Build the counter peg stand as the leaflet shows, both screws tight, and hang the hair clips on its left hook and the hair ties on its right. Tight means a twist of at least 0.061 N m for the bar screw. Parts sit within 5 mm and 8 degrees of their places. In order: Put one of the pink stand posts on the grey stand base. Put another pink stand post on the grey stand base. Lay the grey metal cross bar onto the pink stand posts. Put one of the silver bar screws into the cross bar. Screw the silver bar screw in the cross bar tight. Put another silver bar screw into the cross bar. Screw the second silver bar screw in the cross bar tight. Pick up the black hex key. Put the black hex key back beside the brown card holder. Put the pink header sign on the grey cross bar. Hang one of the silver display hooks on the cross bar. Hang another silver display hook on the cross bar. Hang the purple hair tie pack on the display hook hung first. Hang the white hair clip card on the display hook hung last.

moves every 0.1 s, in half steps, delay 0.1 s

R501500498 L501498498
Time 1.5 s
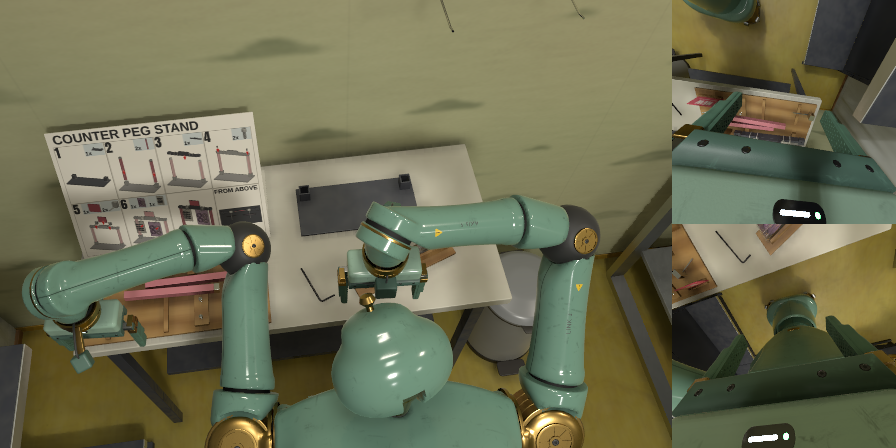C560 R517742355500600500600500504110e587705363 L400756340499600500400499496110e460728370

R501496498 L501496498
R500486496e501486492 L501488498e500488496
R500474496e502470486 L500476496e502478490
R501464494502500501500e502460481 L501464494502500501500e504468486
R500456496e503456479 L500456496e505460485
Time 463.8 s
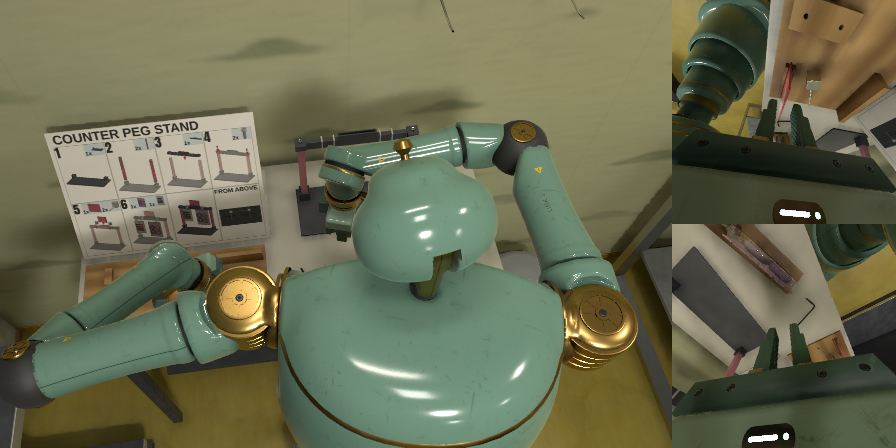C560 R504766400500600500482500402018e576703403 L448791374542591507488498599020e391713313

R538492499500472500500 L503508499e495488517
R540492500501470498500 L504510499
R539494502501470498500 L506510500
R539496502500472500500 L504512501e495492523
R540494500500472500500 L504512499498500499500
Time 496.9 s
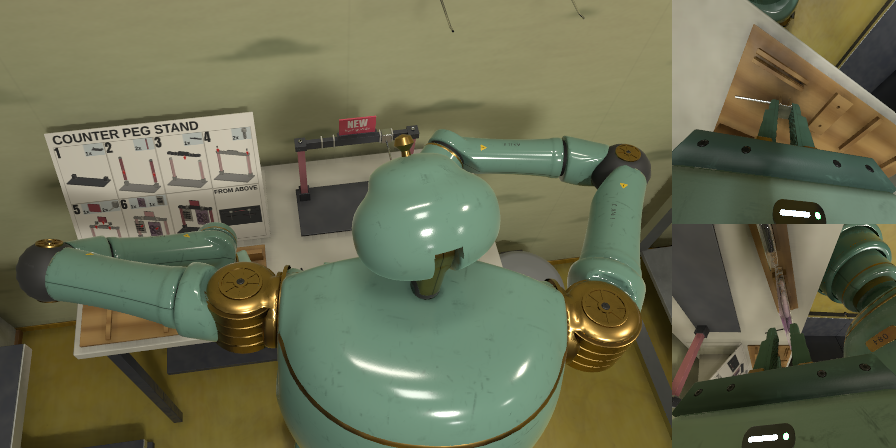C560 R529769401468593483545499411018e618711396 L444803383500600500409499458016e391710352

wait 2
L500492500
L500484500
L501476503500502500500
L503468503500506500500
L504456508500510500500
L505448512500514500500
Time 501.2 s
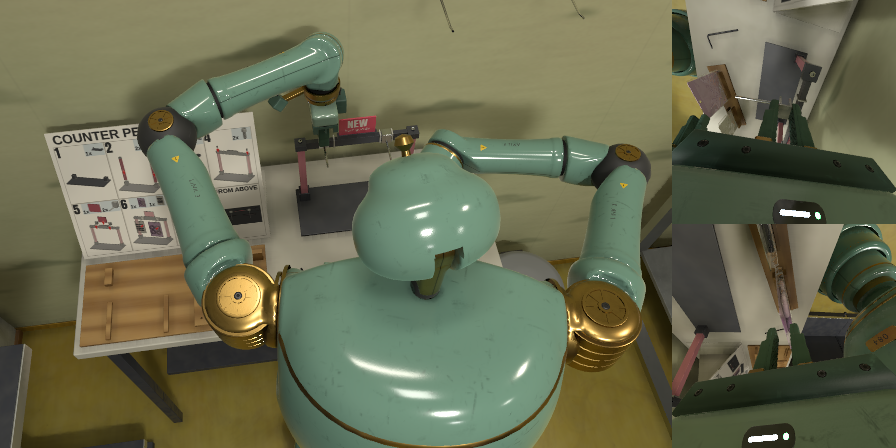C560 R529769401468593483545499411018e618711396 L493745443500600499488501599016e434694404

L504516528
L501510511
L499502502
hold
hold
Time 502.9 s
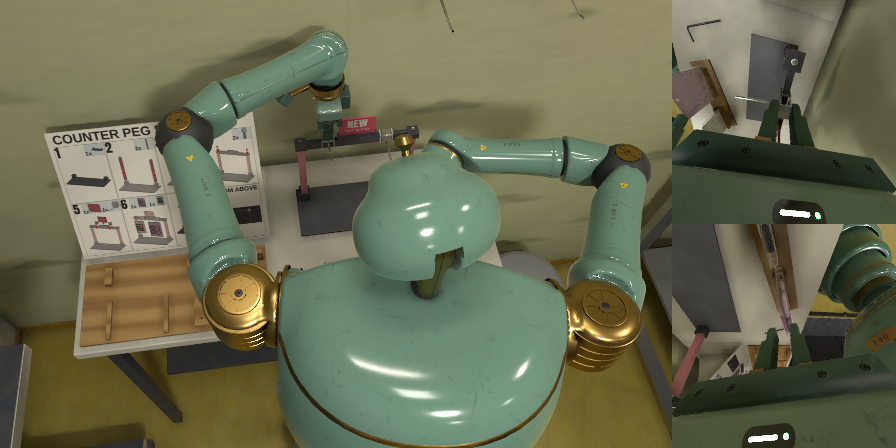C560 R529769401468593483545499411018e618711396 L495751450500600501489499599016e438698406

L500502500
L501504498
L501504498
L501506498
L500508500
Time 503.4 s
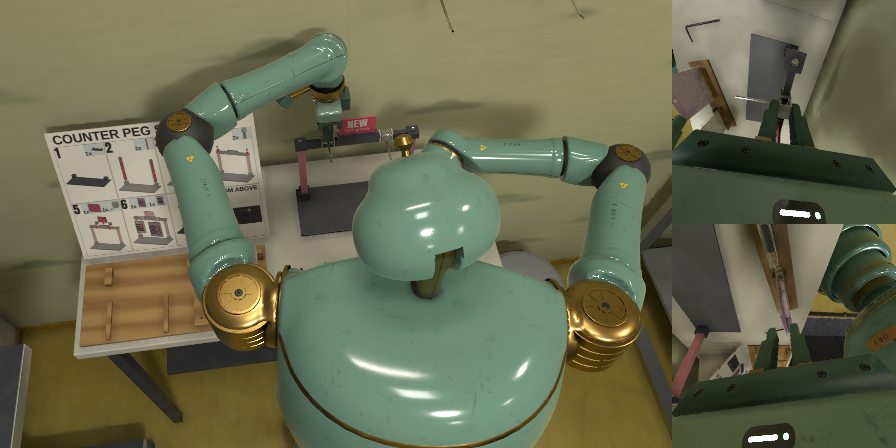C560 R529769401468593483545499411018e618711396 L495752450500600501489499599016e438699406

L500508500
L501508498
L501508498
L500508500
L500508500
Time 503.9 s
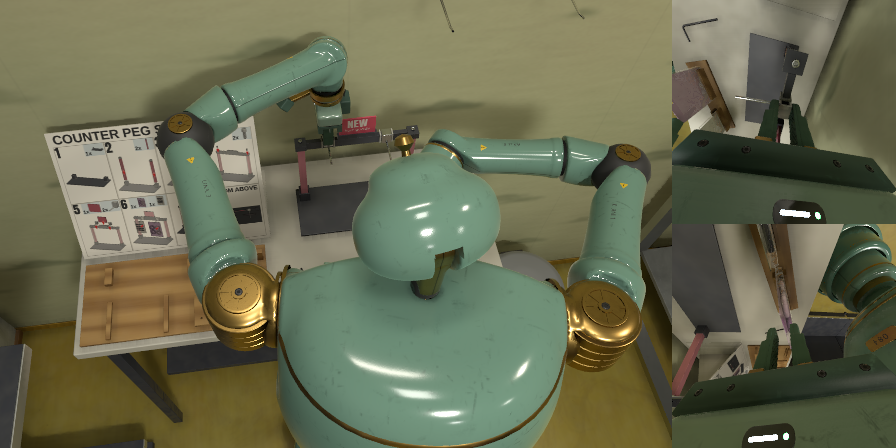C560 R529769401468593483545499411018e618711396 L495755450500600501489499599016e438700406

L501508498
L501506498
L500506500
L500506500
L501504498
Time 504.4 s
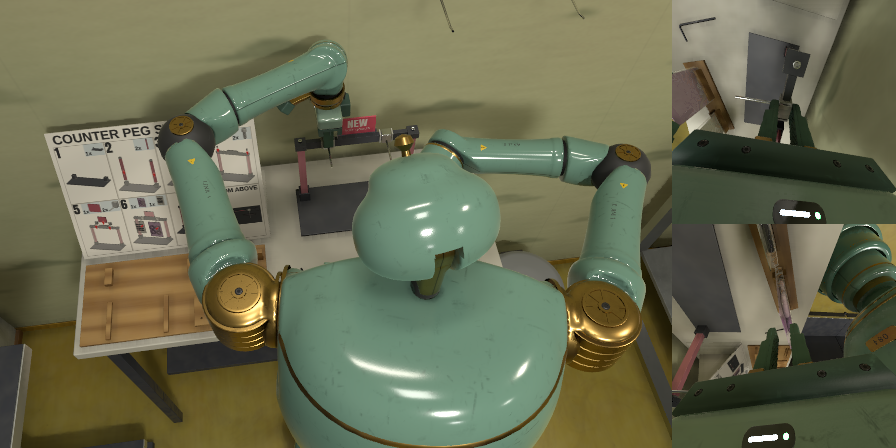C560 R529769401468593483545499411018e618711396 L495757450500600501489499599016e438701406

L501504498
L500498500
hold
hold
hold
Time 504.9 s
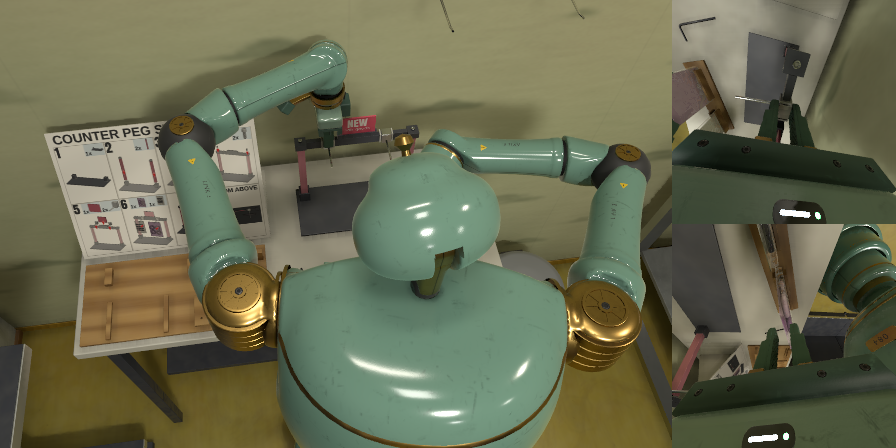C560 R529769401468593483545499411018e618711396 L495757450500600501489499599016e438701406

hold
hold
L501500498500500500514
L499500497500500500511
hold
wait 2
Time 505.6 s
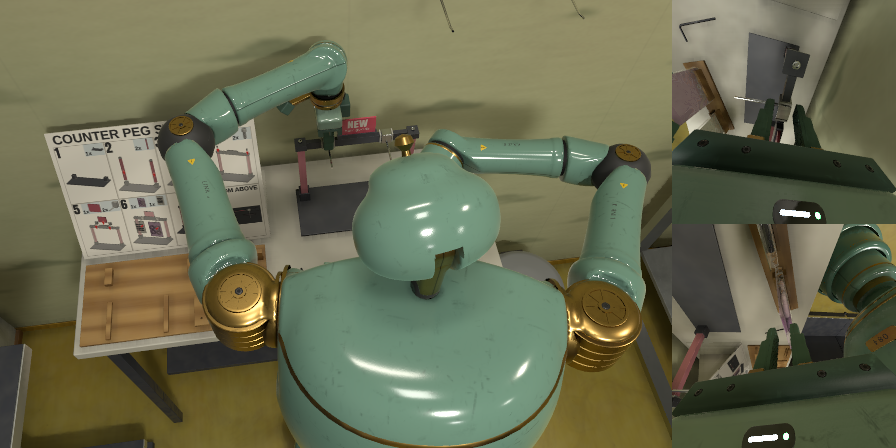C560 R529769401468593483545499411018e618711396 L495757450500600501489499599027e438702406

hold
R501500498500500500496 L501490498
L501482498
L500474500
R500498500 L500472500
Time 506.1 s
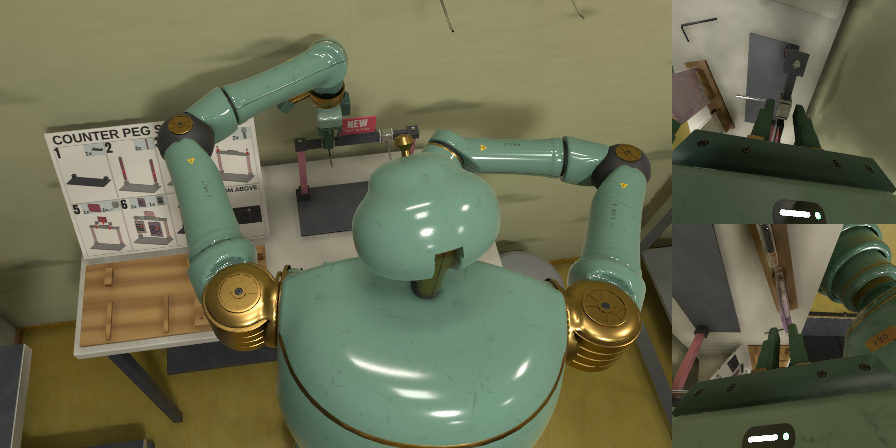C560 R529769401468593483545499411014e618711396 L495755450500600501489499599027e438700406

L500474494501500498500
L498480485501500498489
L497478476499500496500
L498474468500500494500
R499500497 L499474458502500488500
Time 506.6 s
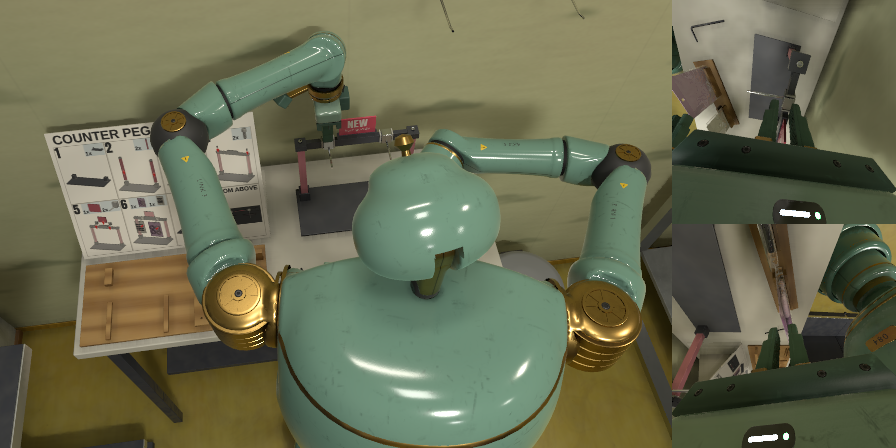C560 R529769401467593483545499411014e618711396 L494749447502600501489499599016e435697405

R499502497 L497476451501500484500
R497506497 L494478446502500480500
R496508499 L494480446503500478500
R497508497 L492484445501500477500
R497508497 L490486444501500477500
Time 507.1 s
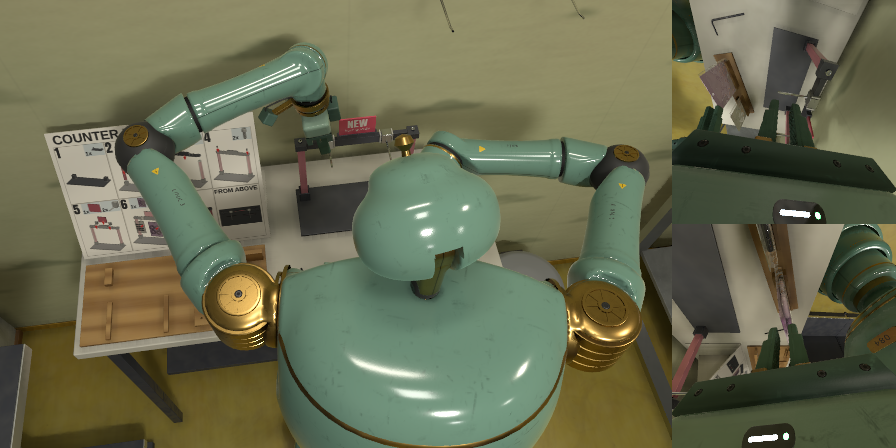C560 R529770401468593483545499411014e617712396 L493743435517598504488498599016e422697397

R497508497 L489488442501500477500
R497508497 L488490444500500479500
R497510497 L488492450502500482500
R497510497501502503500 L489494457501500484500
R499508497 L492496466500500487500
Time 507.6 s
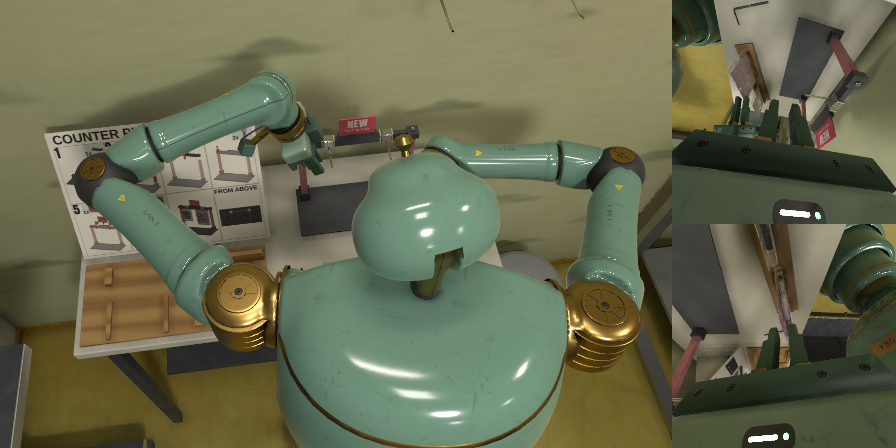C560 R528773401467593483545499411014e617713397 L490740420536593506488498599016e408700385

R499506497 L495498477500500492500
R498504499 L497500489499500496500
R498504499 L499500496
hold
hold
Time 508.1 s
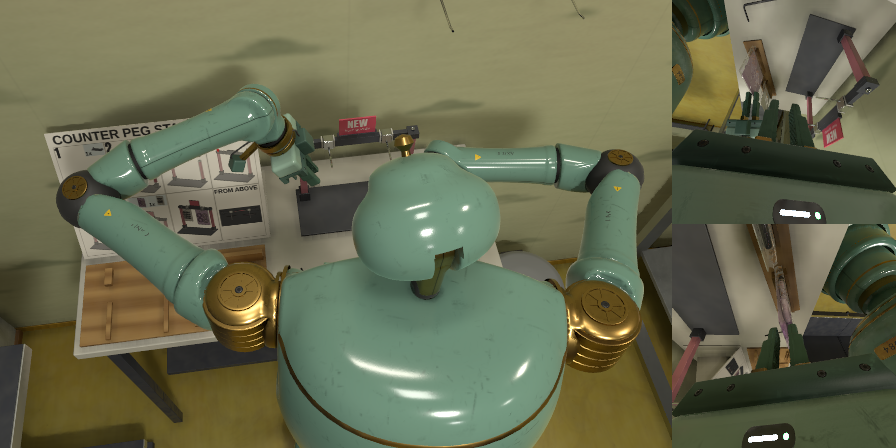C560 R527774400466593484544500410014e617715396 L489740415542590506487499599016e403702379

hold
hold
R501498498500500500486
hold
hold
R500500500
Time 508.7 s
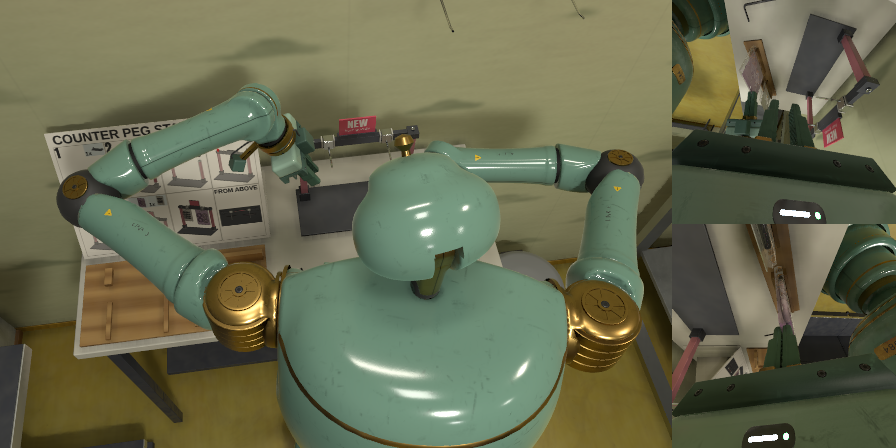C560 R527774400466593484544500410000e617715396 L489739415542591506488499599016e403702379

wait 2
R500494500
R500488500
R500484500
R501480498
R501476498
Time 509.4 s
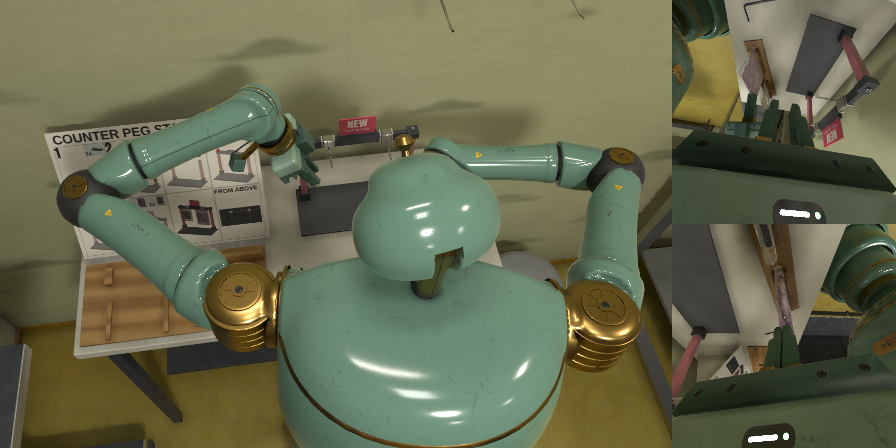C560 R527772400466593484544500410000e617714396 L489739415542591506488499599016e403702379

R500476500
R499480502
R498482506500502500500
R498478512500504500500
R499472516500506500500
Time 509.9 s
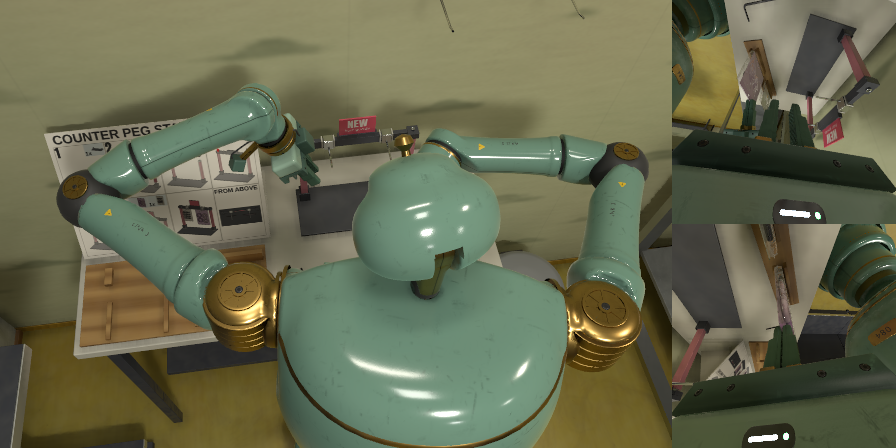C560 R527766401466593484543500410000e617711397 L489740415542591506488499599016e403702379

R500470525500510500500
R499472535500514500500
R501478542500518500500
R503482545500518500500
R505488545500518500500
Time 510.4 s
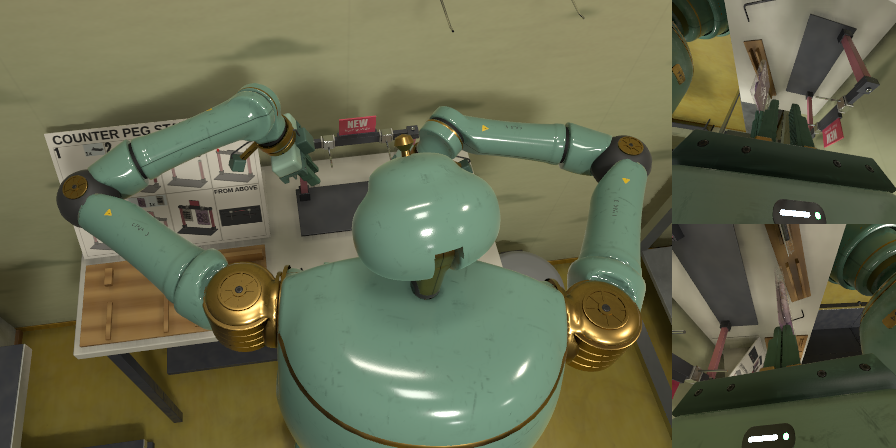C560 R527759410465593488532500405000e617707397 L489740415542591506488499599016e403702379

R507492544500518500500
R513496544500516500500
R520498542500512500500
R523500541502510501500
R523500541503510499500
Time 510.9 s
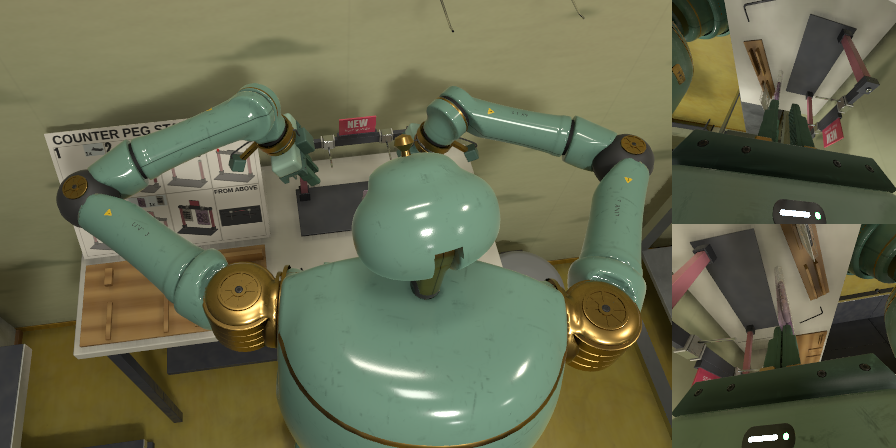C560 R531758422463593492518499402000e617706397 L489739415542591506488499599016e403702379

R518500541501508498500
R510500543500508500500
R502500540
R499502535
R496502526
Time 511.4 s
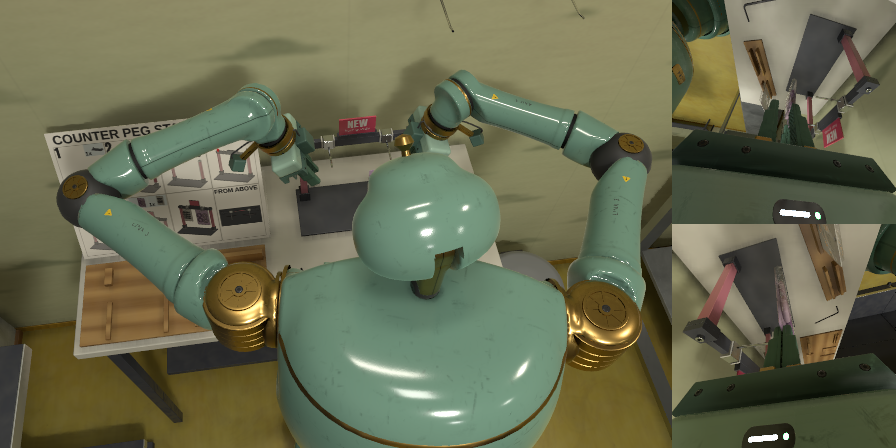C560 R534758434463593495512499401000e616705398 L489740415542591506488499599016e403702379

R496500518
hold
R499498502
hold
hold
hold
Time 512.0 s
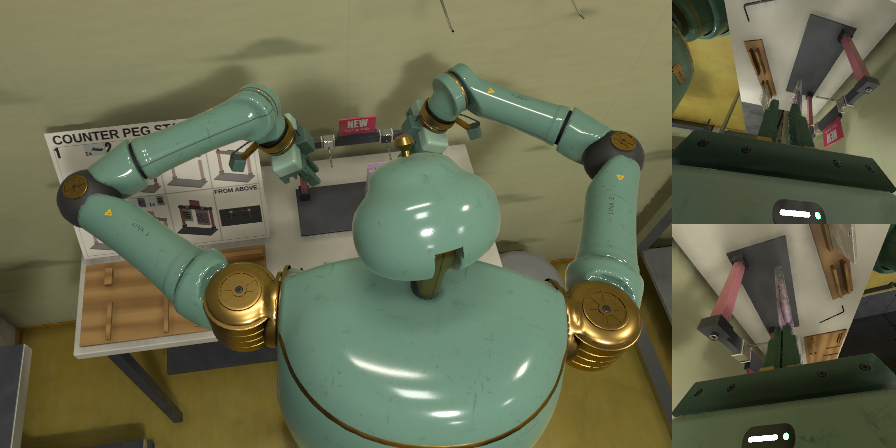C560 R533759437463593495512500401000e613705399 L489739415542591506488499599016e403702379

R500500500
R501500503
R501500504
R499500504
R499498504
R499498504
R500498506
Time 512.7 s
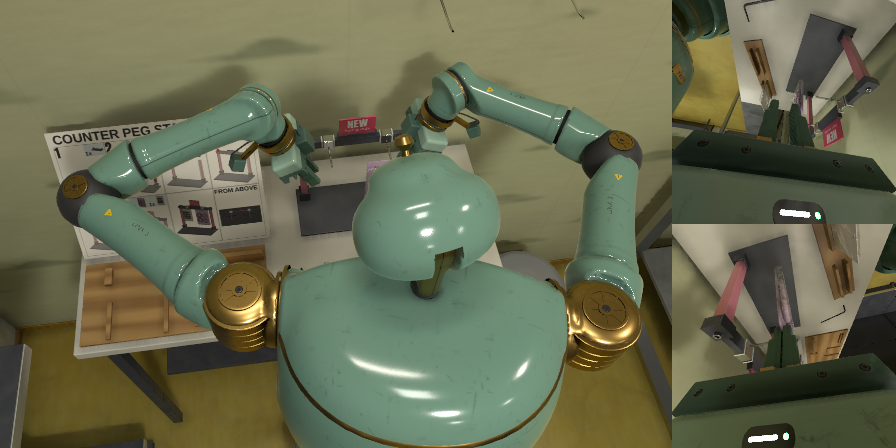C560 R533759439463593495512500401000e613705399 L489740415542591506488499599016e403702379

R500500506
R498500506
R498500506
R500500506
R500500508
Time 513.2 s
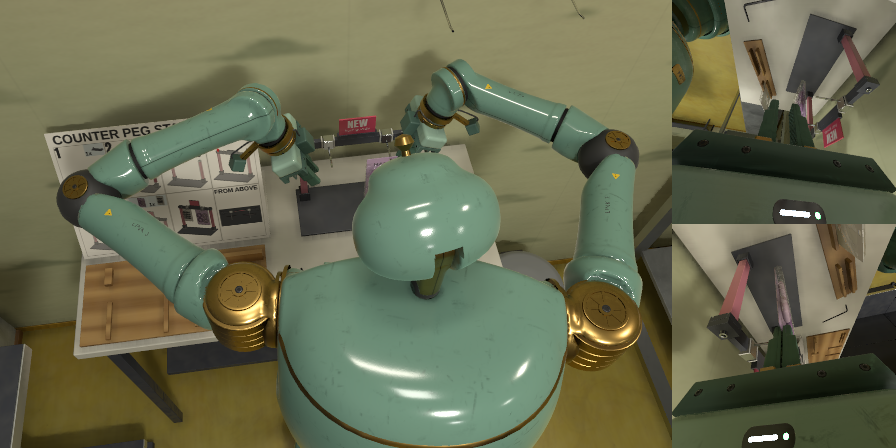C560 R533759440463593495512500401000e611705399 L489739415542591506488499599016e403702379

R500500508
R500500508
R499500510
R497500510
R498500508
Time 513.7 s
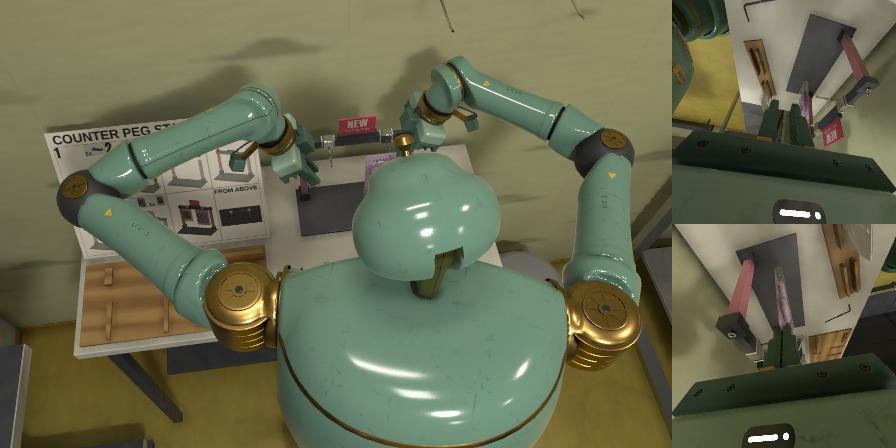C560 R533759443463593495512500401000e609705400 L489739415542591506488499599016e403702379

R500500508
R499500510
R499500510
R500500508
R500500508
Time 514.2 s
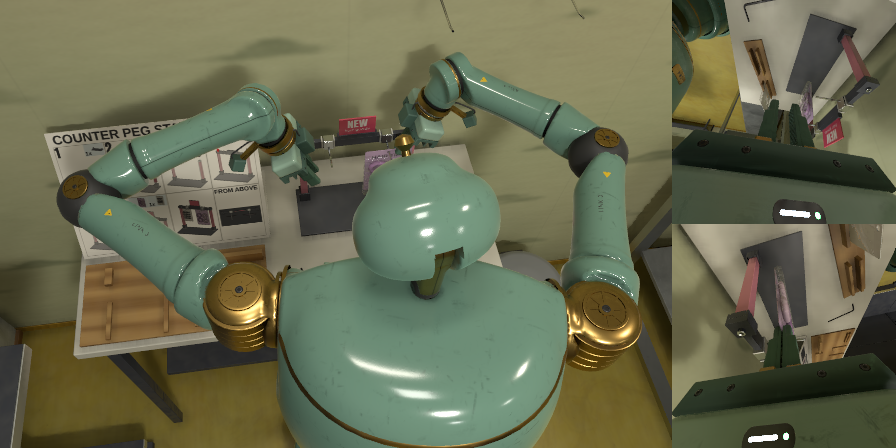C560 R532760446463593495512500401000e607705401 L489739415542591506488499599016e403702379

R498500506
R498500506
hold
hold
hold
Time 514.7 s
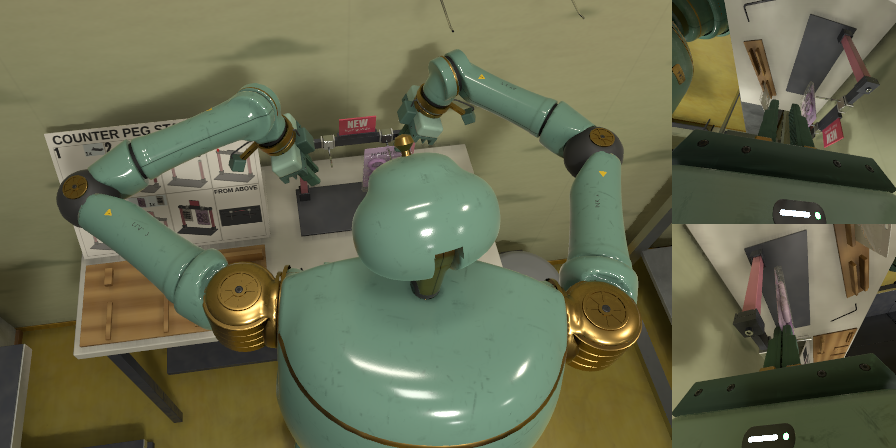C560 R532760448463593495512500401000e606706401 L489740415542591506488499599016e403702379

hold
hold
R501498498
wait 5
R501500498500500500514
R501500498500500500509
hold
hold
hold
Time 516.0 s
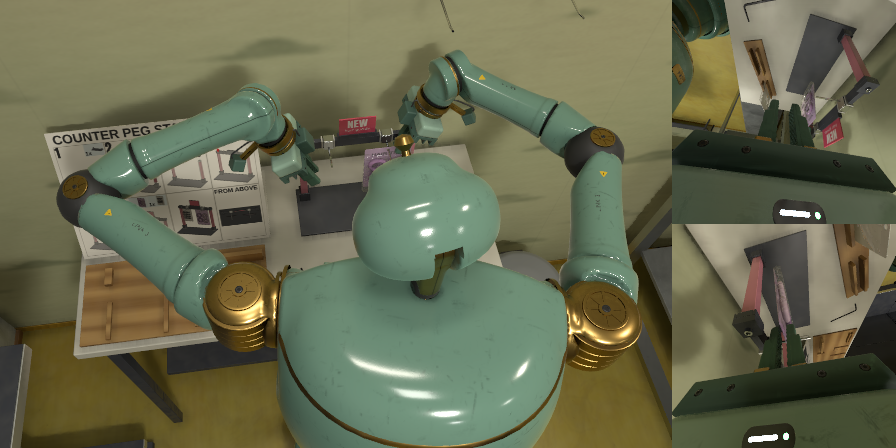C560 R532760447463593495512500401008e606706401 L489739415542591506488499599016e403702379

hold
hold
hold
R502494501
R504490501
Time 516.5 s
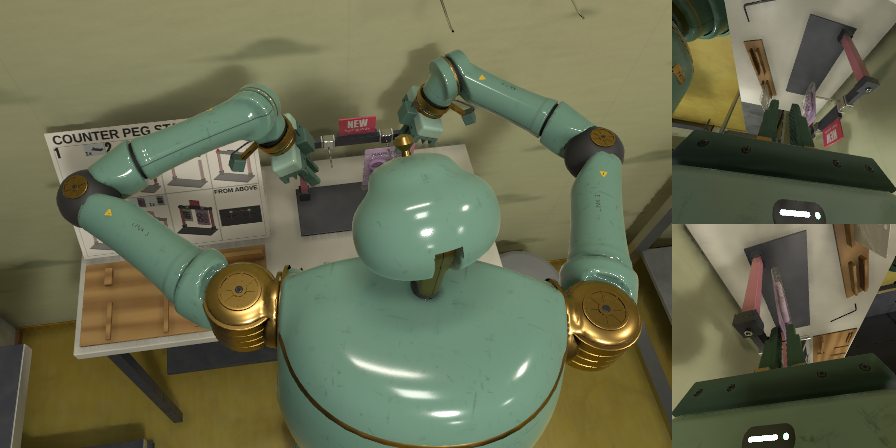C560 R532760447463593495512500401008e606706401 L489740415542591506488499599016e403702379

R506484500
R507480498
R509478499
R511476499
R514478496
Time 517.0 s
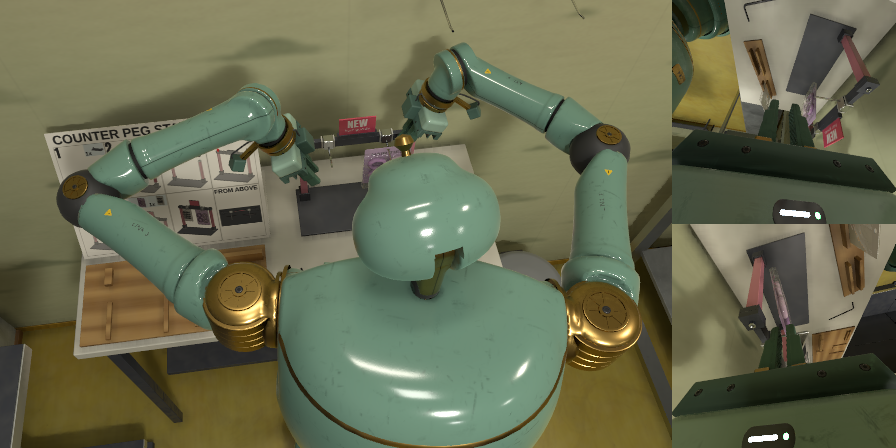C560 R534755448463593495512500401008e607703401 L489739415542591506488499599016e403702379

R521484488500500500532
R534484479
R546480475 L503500499
R558482468 L509502497500498500500
R568488465 L521504494500496500500
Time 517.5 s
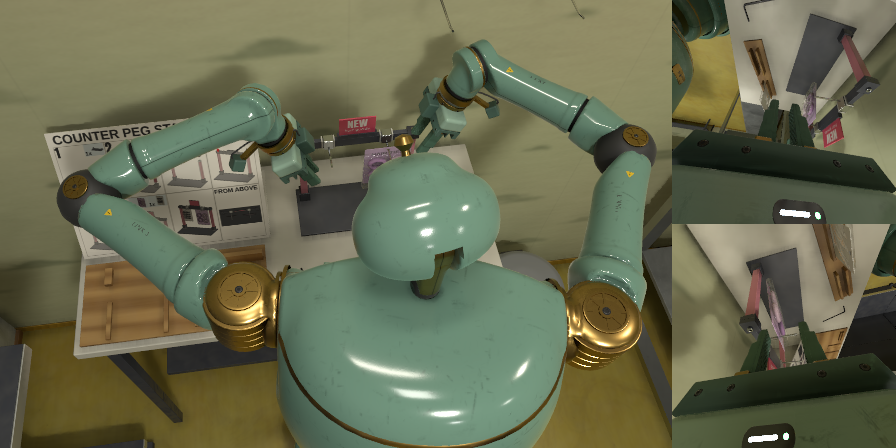C560 R543750443463593496512500401040e616700398 L489740415542590506487499599016e403702379

R572494464 L533510494500494500500
R574498465 L546514494500492500500
R575500467 L557518493500490500500
R576500465 L562520490500488500500
R574498465 L564522491500488500500
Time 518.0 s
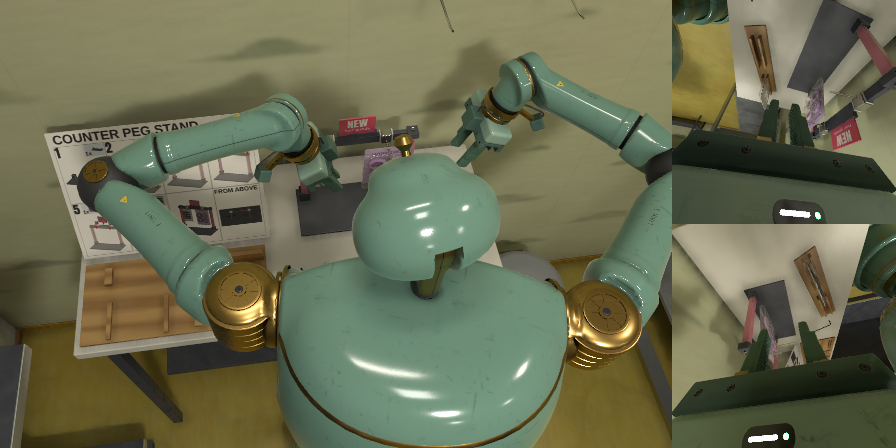C560 R563749434463593496512501401040e634700387 L501744413541591509480500598016e409703386

R573498467 L564522491500488500500
R573498468 L563524493502488501500
R575500469 L564524495503488499500
R574500471 L564526495501488498500
R572498472 L564526495500488500500
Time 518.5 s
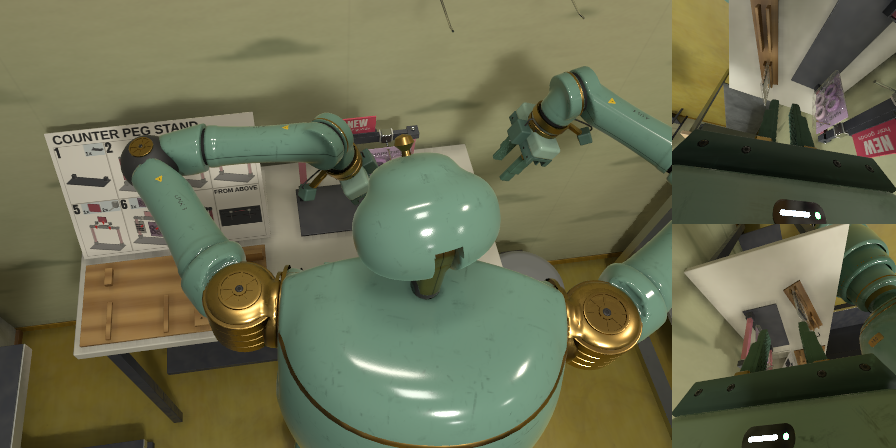C560 R583749425463593496512500401040e649700373 L518750412540591514469499595016e423705398

R566498477 L564524497500490500500
R559498479 L564524497500492500500
R545498485 L563526499501494498500
R531500489 L563526499501494498500
R516500495 L561526498500494500500
